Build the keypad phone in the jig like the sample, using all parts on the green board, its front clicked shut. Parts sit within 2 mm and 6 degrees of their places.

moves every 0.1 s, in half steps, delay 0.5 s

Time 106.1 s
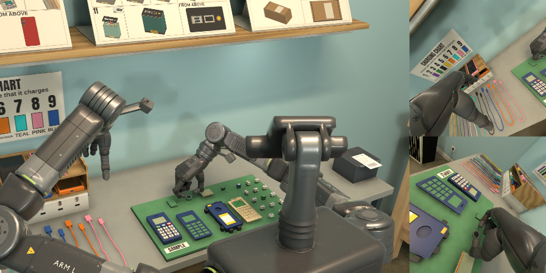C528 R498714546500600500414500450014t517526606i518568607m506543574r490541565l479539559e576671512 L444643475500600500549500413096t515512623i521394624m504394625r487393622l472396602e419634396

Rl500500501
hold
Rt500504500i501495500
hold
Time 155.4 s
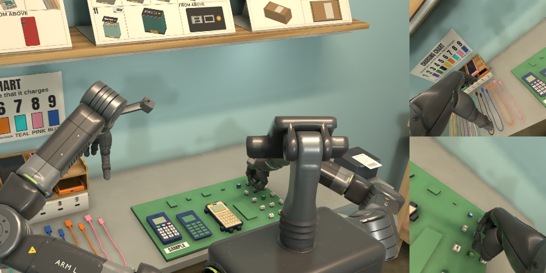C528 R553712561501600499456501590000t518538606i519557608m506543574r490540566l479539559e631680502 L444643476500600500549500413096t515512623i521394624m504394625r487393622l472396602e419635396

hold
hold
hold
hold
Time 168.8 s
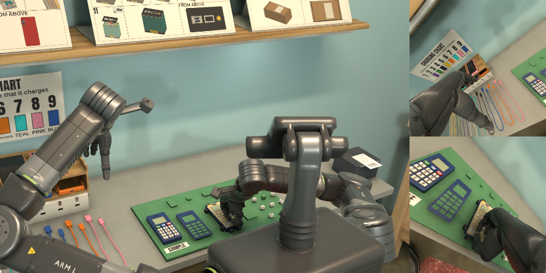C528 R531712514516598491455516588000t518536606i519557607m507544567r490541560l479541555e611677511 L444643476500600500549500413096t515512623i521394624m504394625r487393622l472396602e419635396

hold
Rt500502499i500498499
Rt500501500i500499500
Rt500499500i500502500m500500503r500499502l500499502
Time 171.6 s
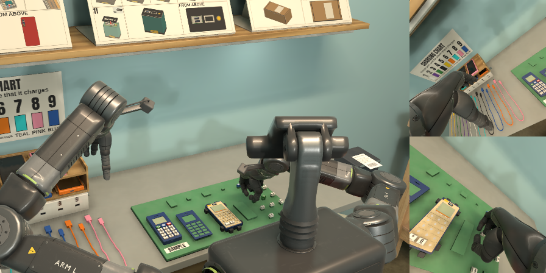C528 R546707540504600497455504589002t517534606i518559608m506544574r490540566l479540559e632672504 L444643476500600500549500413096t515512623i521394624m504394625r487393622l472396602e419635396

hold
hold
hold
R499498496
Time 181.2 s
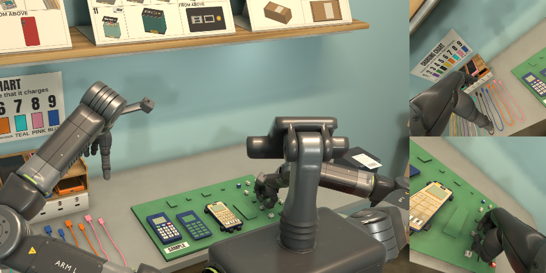C528 R557712538500600500456500590001t518535606i518559608m506543574r490540566l478539560e644671496 L444643476500600500549500413096t515512623i521394624m504394625r487393622l472396602e419635396

R493510497
R493512497
R498508498
hold
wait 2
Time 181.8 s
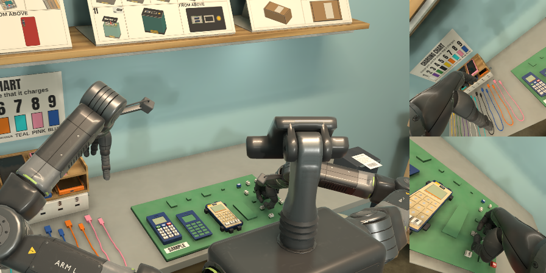C528 R557713538500600500457500590002t518535606i518559608m506543574r490540566l478539560e645671496 L444643476500600500549500413096t515512623i521394624m504394625r487393622l472396602e419635396

hold
hold
hold
hold
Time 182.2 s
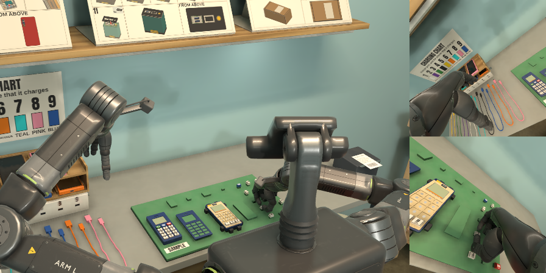C528 R556715538500600500457500590003t518534606i518561608m506543574r490540566l478539560e644672496 L444643476500600500549500413096t515512623i521394624m504394625r487393622l472396602e419635396

Rt500504500i500495500
Rt500502499i500498499m500500499r500500499l501500499
Rt500501500i500498500m499500500r499500500l501500500
Rt500499500i500499500m499500500
Rt500501500i500498500m500500498r500500499l500500499
Rt500502500i500498500m501500500r500500501l500500501
R499498496t500501500i500498499r500500499l500500499
Rt500500501i500499501m500500502r500500501l500500501
Rt500500499i500499500m499500500
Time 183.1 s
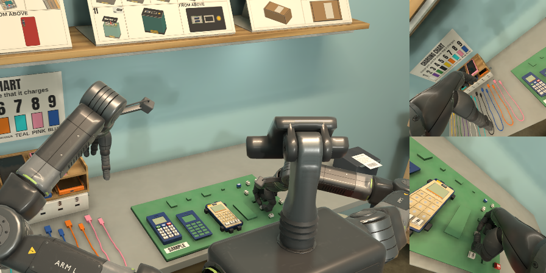C528 R556715538500600500457500590000t518536605i518558607m506543574r490540565l479539559e644672496 L444643476500600500549500413096t515512623i521394624m504394625r487393622l472396602e419635396

Rt500501499i500498499m500500497r500501498l500500498
Rt500502499i500497498r500500497
Rm500500497
R500492498m500500497r500500497l501501498
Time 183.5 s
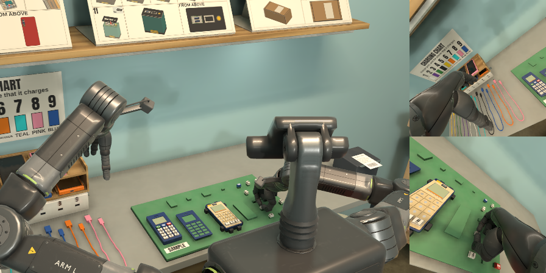C528 R556715538500600500457500590000t518537606i518557608m507543574r490540565l479539559e644672496 L444643476500600500549500413096t515512623i521394624m504394625r487393622l472396602e419635396

R500484498m500500497l501501498
R493468493500500498500r500501498l501501498e491488509
R477454481497500496500t500503499r500501498l500500498
R457454466497500492500
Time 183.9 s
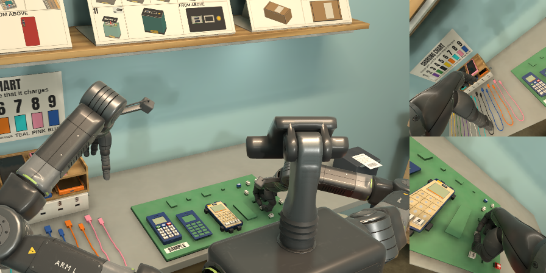C528 R556715538500600500457500590000t517536606i519556608m507543571r490540564l478539557e644672496 L444643476500600500549500413096t515512623i521394624m504394625r487393622l472396602e419635396

R439472452494500489500
R425486444494498487500
R421494439492498487500
R423498438492500487500e394512539
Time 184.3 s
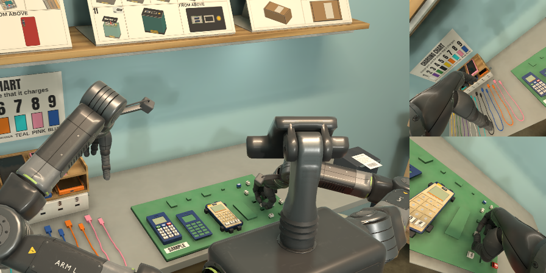C528 R555711537501600500457501590000t517536606i519556608m507543568r490541561l479540555e643671497 L444643476500600500549500413096t515512623i521394624m504394625r487393622l472396602e419635396

R423502438492500487500e390508534
R432510447494500489500
R450522461497500490500
R472524476
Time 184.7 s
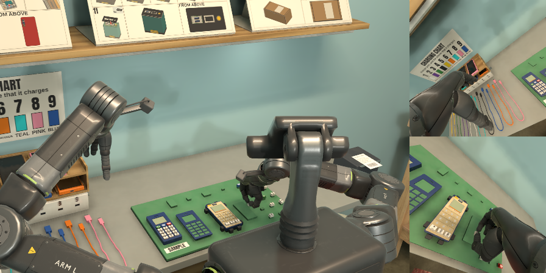C528 R543706527508600496456507590000t517536606i519556608m507543568r490541560l478540554e630673505 L444644476500600500549500413096t515512623i521394624m504394625r487393622l472396602e419635396

R488514488
hold
R502498500
hold
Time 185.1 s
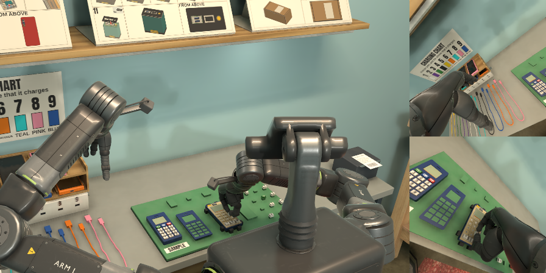C528 R528708516516598491457515589000t517536606i519556608m507543568r490541560l478540554e609675512 L444644475500600500549500413096t515512623i521394624m504394625r487393622l472396602e419635396

Ri500498500m500501499
hold
hold
hold
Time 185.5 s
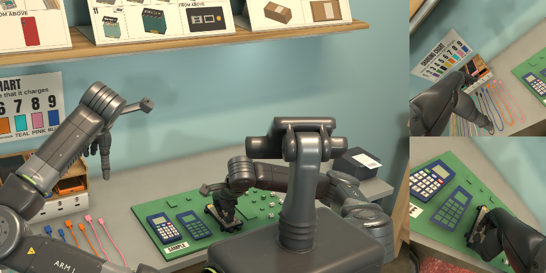C528 R526710514518598491458516589000t517536606i519556608m507543568r490541560l478540554e603677512 L444643475500600500549500413096t515512623i521394624m504394625r487393622l472396602e419635396

hold
R502498500m500499501r500500501l500500501
Rm500499502
Rt500502499r500500502l501500502
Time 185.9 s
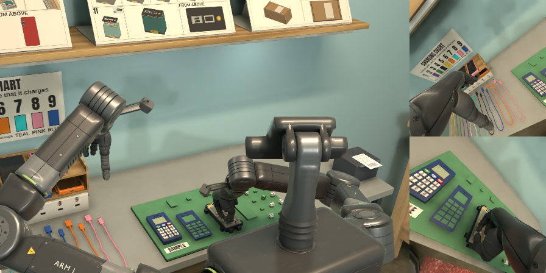C528 R526710514518598491458516589000t517537606i518556609m507544567r490541560l478540554e603677512 L444643475500600500549500413096t515512623i521394624m504394625r487393622l472396602e419635396

Ri500499499m500500502
Rm500500502r500500502
Rl500499501
R504502497502500502500t501501499
R504506497507502507500t501502499i501498499
R504506497507502509500
R504504497i500497499m500500499r500500499l500501499
R502502498
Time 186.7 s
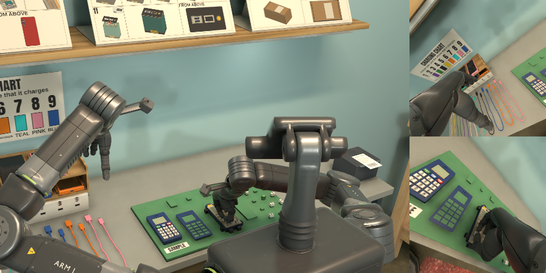C528 R526710514518598491458516589000t517537606i518557608m507543570r490541562l479540556e603677512 L444643475500600500549500413096t515512623i521394624m504394625r487393622l472396602e419635396

R498500498
Rr500500499
R500498498498500502500
Ri500498499
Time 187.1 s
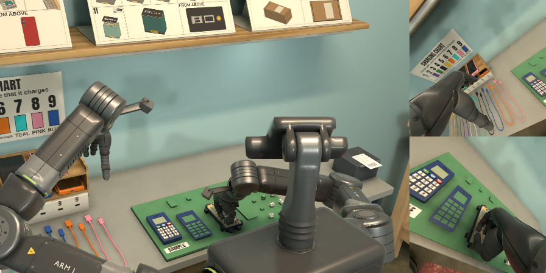C528 R526712514514599494458511590000t518537606i519557608m507543571r490541563l479539557e605679511 L444643475500600500549500413096t515512623i521394624m504394625r487393622l472396602e419635396

Rt500501500r500500501
Ri500501499m499501501l501499501
Ri500500499m499500502r500500502
Ri500501500l501500502
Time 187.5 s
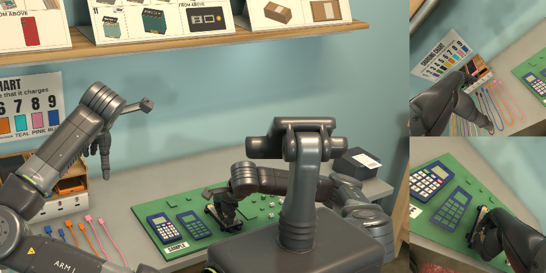C528 R526712514514599494458511590000t518537606i518556609m507543569r490541562l478540556e605679511 L444643476500600500549500413096t515512623i521394624m504394625r487393622l472396602e419635396

Rt499497501i499504501m500499503r500499503l500500502
Rm500500502r500500502
Rm500500502r500500502l500500502
Ri500501500m500501502l500500501
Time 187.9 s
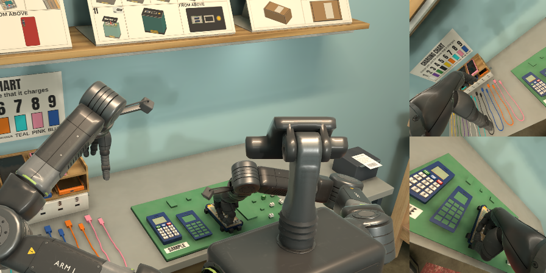C528 R526712514513599493458511590000t518538606i519555607m506543570r490541562l478540556e606679511 L444643475500600500549500413096t515512623i521394624m504394625r487393622l472396602e419635396

Rt500499500
R500498502
R499496504
R499496504
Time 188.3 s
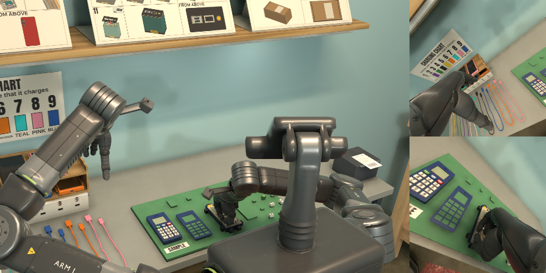C528 R526712514513599493458511590000t517536607i518559608m506543573r490541565l479539559e606679511 L444643475500600500549500413096t515512623i521394624m504394625r487393622l472396602e419635396

hold
R500498500
hold
R502488498
R502478502500498502500
R508474517500486502500
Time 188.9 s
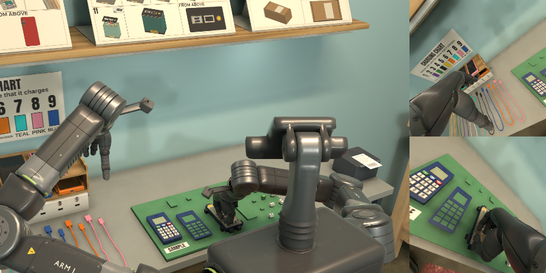C528 R525712515513599493458511590001t517535607i518559608m506544575r490541566l478539559e606679511 L444643475500600500549500413096t515512623i521394624m504394625r487393622l472396602e419635396

R518478538498470502500
R527482563499450504500
R536486584497434507500
R540490593497426508500
R540494595497424510500
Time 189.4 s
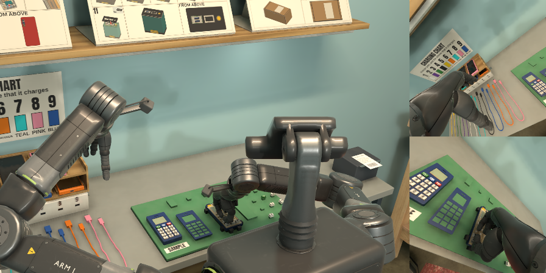C528 R525710515512599493457511590001t517535607i518559608m506544575r490541566l478539559e606678511 L444643475500600500549500413096t515512623i521394624m504394625r487393622l472396602e419635396

R540498595499424510500
R540498595499424508500
R540498597499424508500
R538498594499424508500
